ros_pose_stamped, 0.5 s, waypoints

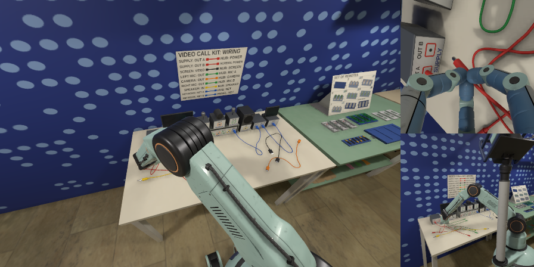R 593 305 74, 65 -13 -75, -72 23 -66, 0, tips 0 -8 145, 8 3 142, -7 3 142. Base. Head -14 44. Camera 52 190 731, 70 -17 -69, -24 -97 0
pose: {position: {x: 0.5932, y: 0.3048, z: 0.0737}, orientation: {x: -0.561, y: 0.749, z: -0.262, w: 0.235}}
gripper: {position: 0.0003}
thumb: {thumb_x: 0.0000, thumb_y: -0.0081, thumb_z: 0.1453}
index: {index_x: 0.0077, index_y: 0.0034, index_z: 0.1423}
middle: {middle_x: -0.0073, middle_y: 0.0031, middle_z: 0.1423}
base: {forward: 0.0000, left: 0.0000, turn_left: 0.000}
head: {pan: -0.244, tilt: 0.767}

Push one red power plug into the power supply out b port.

pose: {position: {x: 0.6671, y: 0.3170, z: 0.0456}, orientation: {x: -0.657, y: 0.646, z: -0.273, w: 0.278}}
gripper: {position: 0.0000}
thumb: {thumb_x: 0.0000, thumb_y: -0.0030, thumb_z: 0.1426}
index: {index_x: -0.0006, index_y: 0.0003, index_z: 0.1377}
middle: {middle_x: 0.0026, middle_y: -0.0003, middle_z: 0.1366}
base: {forward: 0.0001, left: 0.0000, turn_left: 0.000}
